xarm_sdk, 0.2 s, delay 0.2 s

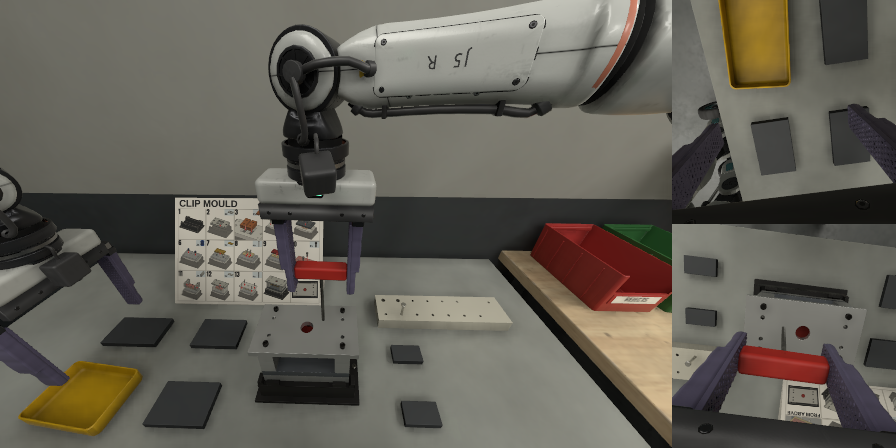R 403 19 280, 0 0 -100, 6 100 0, 75. L 393 394 179, 0 0 -100, 100 -4 0, 128. Base. Camera 160 -1 527, 86 -1 -51, -1 -100 0
right.set_servo_cartesian([403.4, 18.7, 280.1, 179.8, -0.1, 176.4])
right.set_gripper_position(501)
left.set_servo_cartesian([393.2, 393.8, 178.8, 179.8, 0.2, 87.9])
left.set_gripper_position(850)
base.move(0.0, 0.0, 0.0)

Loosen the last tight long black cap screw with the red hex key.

right.set_servo_cartesian([392.2, -0.3, 281.5, 180.1, -0.1, 133.9])
right.set_gripper_position(434)
left.set_servo_cartesian([393.1, 393.7, 178.5, 179.8, 0.2, 87.9])
